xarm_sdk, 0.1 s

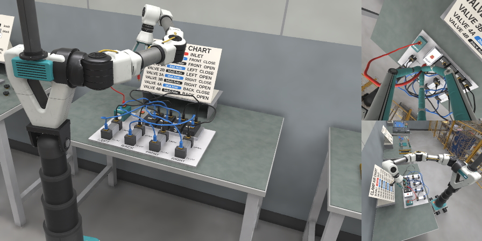R 600 -178 1130, -23 15 -96, 4 -99 -16, 3, tips 0 -7 201, 5 3 199, -9 5 201. Base. Camera -1053 -671 1803, 86 14 -48, 18 -98 5
arm.set_servo_cartesian([599.6, -177.7, 1130.4, -170.3, 12.6, 4.3])
arm.set_gripper_position(14)
arm.move_thumb(0.0, -7.3, 200.5)
arm.move_index(5.0, 2.8, 199.3)
arm.move_middle(-9.0, 5.3, 200.7)
base.move(0.0, 0.0, 0.0)

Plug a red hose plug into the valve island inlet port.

arm.set_servo_cartesian([602.0, -177.9, 1127.3, -170.2, 12.6, 6.4])
arm.set_gripper_position(0)
arm.move_thumb(0.0, 3.6, 196.2)
arm.move_index(-4.2, -2.1, 195.1)
arm.move_middle(4.9, -3.0, 195.2)
base.move(0.1, 0.0, 0.0)
